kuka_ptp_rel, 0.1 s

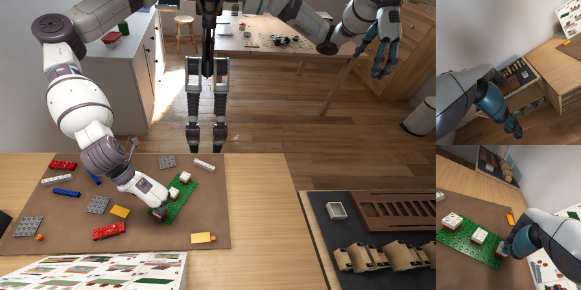R joints 89 40 -94 72 106 -41 -40, 820 -188 78, 1 0 -100, 52 85 0, 0, tips 21 48 153, 25 63 155, 9 55 81. L joints 8 59 44 127 70 -100 14, 453 545 411, 0 0 -100, -100 0 0, 119, tips 21 13 152, 30 -130 154, 6 -130 154. Torso joints 532. Base. Camera 1140 -51 748, -66 9 -74, 6 100 6

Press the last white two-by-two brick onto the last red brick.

R: PTP_REL {A1 -0.17, A2 -0.13, A3 0.07, A4 -0.23, A5 0.02, A6 0.05, A7 -0.17}
R: GRIP(0.4)
R: SET_middle({middle_x 0.0, middle_y 0.3, middle_z -1.1})
